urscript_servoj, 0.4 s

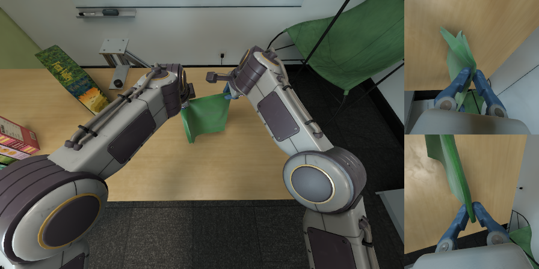R joints 120 -5 35 37 42 -55 50, 589 -88 1006, 34 20 -92, 89 25 38, 3. L joints 136 -10 25 64 25 -47 -75, 551 61 1007, 39 -5 -92, 90 24 37, 3. Torso joints 393. Base. Head 0 63. Camera 223 0 1416, 45 0 -89, 0 -100 0
servoj([2.0970, -0.0928, 0.6188, 0.6381, 0.7342, -0.9666, 0.8679]) # right
rq_move(245) # right
servoj([2.3697, -0.1757, 0.4439, 1.1097, 0.4335, -0.8121, -1.3159]) # left
rq_move(246) # left
set_torso([0.393])
set_base([0.000, 0.000, 0.0000])
set_head([-0.0007, 1.1004])

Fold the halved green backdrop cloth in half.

servoj([2.1065, 0.0299, 0.8063, 0.8403, 0.8030, -0.6554, 1.0437]) # right
rq_move(254) # right
servoj([2.2119, -0.2256, 0.3038, 0.8795, 0.2959, -0.8516, -1.5120]) # left
rq_move(255) # left
set_torso([0.392])
set_base([0.000, 0.000, 0.0003])
set_head([-0.0029, 1.0994])
